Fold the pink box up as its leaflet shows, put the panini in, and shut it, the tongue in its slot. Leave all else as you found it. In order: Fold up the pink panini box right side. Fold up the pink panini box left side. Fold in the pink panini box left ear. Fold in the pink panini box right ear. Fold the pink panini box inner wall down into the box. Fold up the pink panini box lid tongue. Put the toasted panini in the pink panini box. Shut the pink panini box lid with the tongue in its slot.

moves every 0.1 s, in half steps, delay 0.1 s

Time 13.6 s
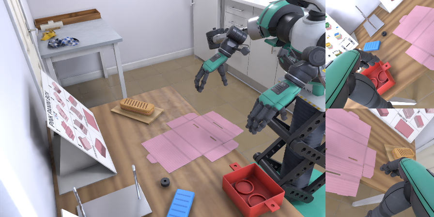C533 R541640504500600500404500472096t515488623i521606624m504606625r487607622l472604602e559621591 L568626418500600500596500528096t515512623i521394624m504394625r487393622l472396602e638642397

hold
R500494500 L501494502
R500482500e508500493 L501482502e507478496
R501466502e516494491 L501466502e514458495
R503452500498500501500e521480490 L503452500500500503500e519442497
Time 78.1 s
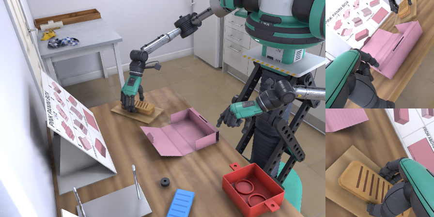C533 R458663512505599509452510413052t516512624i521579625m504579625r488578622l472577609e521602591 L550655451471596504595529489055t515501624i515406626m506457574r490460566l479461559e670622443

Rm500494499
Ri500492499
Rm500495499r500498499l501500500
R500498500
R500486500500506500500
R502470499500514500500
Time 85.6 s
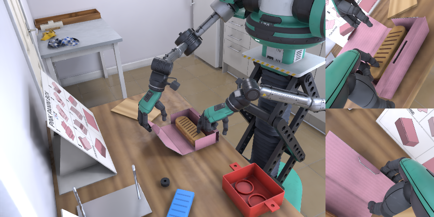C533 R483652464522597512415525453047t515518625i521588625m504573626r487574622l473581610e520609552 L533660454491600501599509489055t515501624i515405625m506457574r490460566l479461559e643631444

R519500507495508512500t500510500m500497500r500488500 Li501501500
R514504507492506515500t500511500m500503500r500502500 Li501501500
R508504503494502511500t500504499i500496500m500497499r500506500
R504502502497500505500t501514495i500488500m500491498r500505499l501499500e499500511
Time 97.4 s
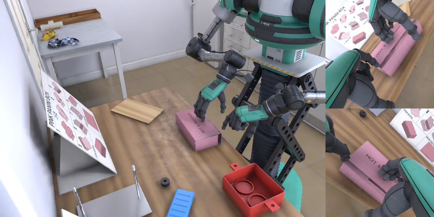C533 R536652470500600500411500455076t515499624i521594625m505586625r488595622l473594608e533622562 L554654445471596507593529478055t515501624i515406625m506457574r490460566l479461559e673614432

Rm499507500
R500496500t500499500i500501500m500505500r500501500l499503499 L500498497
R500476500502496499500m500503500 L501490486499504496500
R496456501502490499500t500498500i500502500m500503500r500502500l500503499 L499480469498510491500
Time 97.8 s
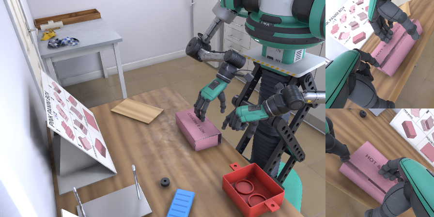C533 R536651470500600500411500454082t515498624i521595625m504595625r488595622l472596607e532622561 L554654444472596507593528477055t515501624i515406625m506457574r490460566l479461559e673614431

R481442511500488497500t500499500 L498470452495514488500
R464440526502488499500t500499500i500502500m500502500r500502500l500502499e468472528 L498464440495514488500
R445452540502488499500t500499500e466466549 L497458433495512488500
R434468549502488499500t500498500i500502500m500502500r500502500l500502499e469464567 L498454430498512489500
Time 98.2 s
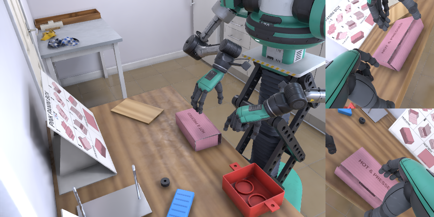C533 R531640474501600501415501448085t515497624i521597625m504597625r488597622l472597606e527617566 L554648435480598506593521469055t515501624i515406625m506457574r490460566l479461559e668606420

R433480554500488497500 L499456435498512489500
R437484550500488497500t500498500i500502500m500502500r500502500l500503499 L500462442496512490500
R449488542502488499500 L500472455495512488500
R461490531502490499500 L499480469495512488500
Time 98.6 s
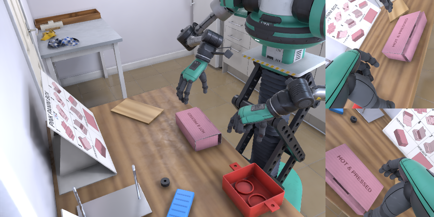C533 R517636485502600502420503439090t515494624i521600625m504599625r488600622l472599605e523610581 L554639421489599505591512460055t515501624i515406625m506457574r490460566l479461559e663601414

R478494517 L500488484
R491498505500498500500 L500496494500504497500
hold
L500500500500500500500
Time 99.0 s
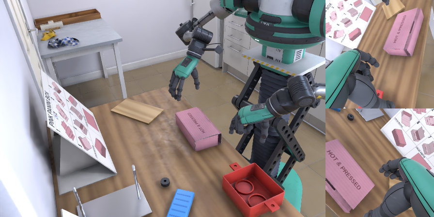C533 R514635487503600502422503437091t515494624i521600625m504599625r488600622l472600605e522608584 L554638419492600504589509456055t515501624i515406625m506457574r490460566l479461559e661601412

hold
hold
hold
hold
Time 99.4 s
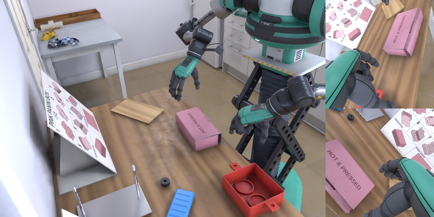C533 R514635487503600502422503437091t515494624i521600625m504599625r488600622l472600605e522608584 L554638419492600504589509456055t515501624i515406625m506457574r490460566l479461559e661601412

hold
hold
hold
hold
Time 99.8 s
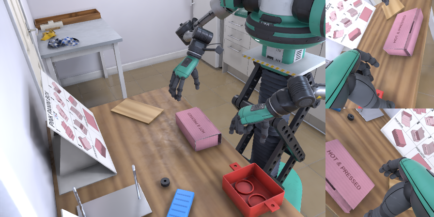C533 R514635487502600502422503437091t515494624i521600625m504599625r488600622l472600605e522608584 L554638419492600504589509456055t515501624i515406625m506457574r490460566l479461559e661601412

hold
hold
hold
hold
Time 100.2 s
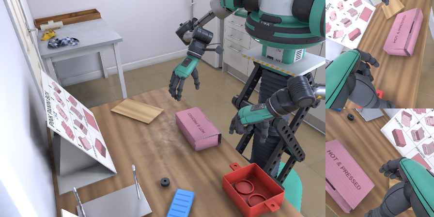C533 R514635487502600502422503437091t515494624i521600625m504599625r488600622l472600605e522608584 L554638419492600504589509456055t515501624i515406625m506457574r490460566l479461559e661601412

done
